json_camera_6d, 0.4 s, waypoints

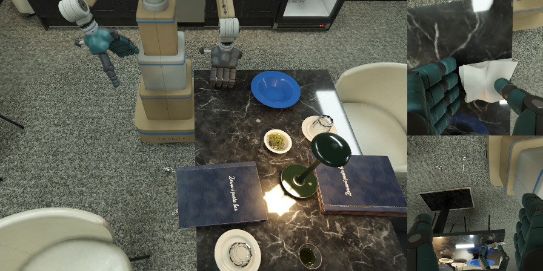R -356 -304 1046, 35 52 78, 11 -85 51, 156, tips 0 -96 181, 43 93 184, 14 93 184, -14 93 184, -43 93 184. L 91 -289 1181, -2 51 86, 8 -86 51, 67, tips 0 50 180, 43 -43 183, 14 -43 183, -14 -43 183, -43 -43 183. Camera 1630, 2 -51 -86
{"right": {"position": [-0.356, -0.304, 1.046], "rotation": [-0.930, 0.089, 0.356, 0.115, -0.851, 0.512], "gripper": 0.156, "thumb": [0.000, -0.096, 0.181], "index": [0.043, 0.093, 0.184], "middle": [0.014, 0.093, 0.184], "ring": [-0.014, 0.093, 0.184], "little": [-0.043, 0.093, 0.184]}, "left": {"position": [0.091, -0.289, 1.181], "rotation": [-0.996, -0.084, 0.021, 0.083, -0.857, 0.508], "gripper": 0.067, "thumb": [0.000, 0.050, 0.180], "index": [0.043, -0.043, 0.183], "middle": [0.014, -0.043, 0.183], "ring": [-0.014, -0.043, 0.183], "little": [-0.043, -0.043, 0.183]}}

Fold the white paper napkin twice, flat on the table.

{"right": {"position": [-0.356, -0.305, 1.046], "rotation": [-0.930, 0.089, 0.356, 0.115, -0.851, 0.513], "gripper": 0.156, "thumb": [0.000, -0.096, 0.181], "index": [0.043, 0.093, 0.184], "middle": [0.014, 0.093, 0.184], "ring": [-0.014, 0.093, 0.184], "little": [-0.043, 0.093, 0.184]}, "left": {"position": [0.091, -0.287, 1.180], "rotation": [-0.996, -0.084, 0.021, 0.082, -0.856, 0.510], "gripper": 0.074, "thumb": [0.000, 0.052, 0.180], "index": [0.043, -0.048, 0.183], "middle": [0.014, -0.048, 0.183], "ring": [-0.014, -0.048, 0.183], "little": [-0.043, -0.048, 0.183]}}
